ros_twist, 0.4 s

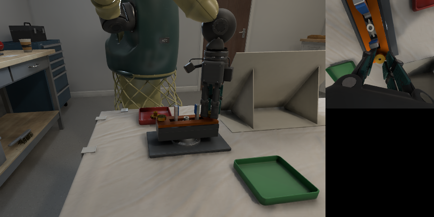R 726 -151 109, 0 0 -100, -57 82 0, 28. Base. Camera 1126 -552 334, -80 47 -37, 51 86 -1

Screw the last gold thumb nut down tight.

twist: {linear: {x: 0.001, y: -0.001, z: -0.001}, angular: {x: 0.01, y: 0.01, z: 1.97}}
gripper: {position: 0.028}
cmd_vel: {linear: {x: 0.000, y: 0.000}, angular: {z: 0.000}}
